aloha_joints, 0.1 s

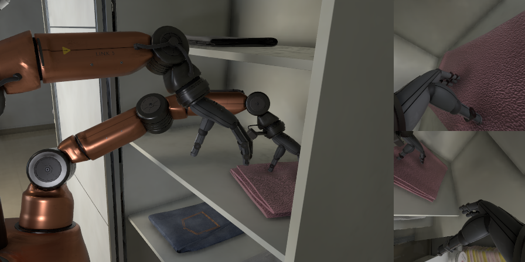R joints -34 26 5 73 -43 65 44, 514 16 1153, 0 0 -100, 100 0 0, 81, tips 13 -10 103, 18 89 104, 3 90 105, -11 90 102. L joints 22 51 37 40 -37 57 -18, 684 305 1003, 2 0 -100, -97 25 -2, 81, tips 13 11 103, 19 -87 105, 4 -88 106, -11 -89 102. Torso joints 11. Camera 567 -532 1373, -17 94 -30, 98 19 3
[0.387, 0.889, 0.639, 0.704, -0.645, 1.003, -0.320, 1.00, 0.013, 0.011, 0.103, 0.019, -0.087, 0.105, 0.004, -0.088, 0.106, -0.011, -0.089, 0.102, -0.585, 0.457, 0.088, 1.281, -0.745, 1.136, 0.771, 1.00, 0.013, -0.010, 0.103, 0.018, 0.089, 0.104, 0.003, 0.090, 0.105, -0.011, 0.090, 0.102, 0.011]

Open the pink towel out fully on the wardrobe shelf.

[0.376, 0.891, 0.612, 0.721, -0.654, 1.011, -0.265, 0.89, 0.015, 0.006, 0.105, 0.018, -0.089, 0.104, 0.004, -0.088, 0.106, -0.010, -0.090, 0.102, -0.585, 0.460, 0.088, 1.277, -0.744, 1.137, 0.769, 1.00, 0.013, -0.010, 0.103, 0.018, 0.089, 0.104, 0.003, 0.090, 0.105, -0.011, 0.090, 0.102, 0.011]
